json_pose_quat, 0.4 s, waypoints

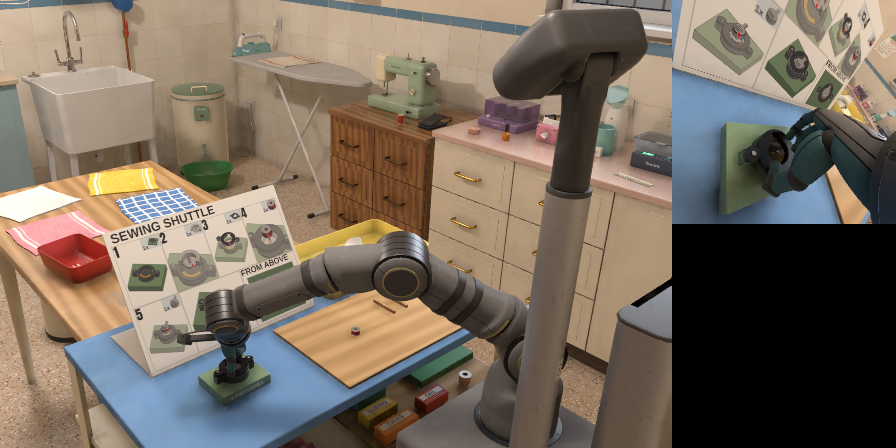R 499 305 43, 0 0 -100, 74 -68 0, 23, tips 13 15 90, 14 64 91, 5 36 62. Base. Camera -454 842 833, 70 -58 -41, -64 -77 0
{"arm": {"position": [0.499, 0.305, 0.043], "rotation": [0.001, -0.916, -0.402, 0.001], "gripper": 0.023, "thumb": [0.013, 0.015, 0.090], "index": [0.014, 0.064, 0.091], "middle": [0.005, 0.036, 0.062]}, "base": [0.000, 0.000, 0.000]}

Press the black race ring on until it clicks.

{"arm": {"position": [0.498, 0.301, 0.057], "gripper": 0.024, "thumb": [0.013, 0.015, 0.091], "index": [0.014, 0.065, 0.092]}}
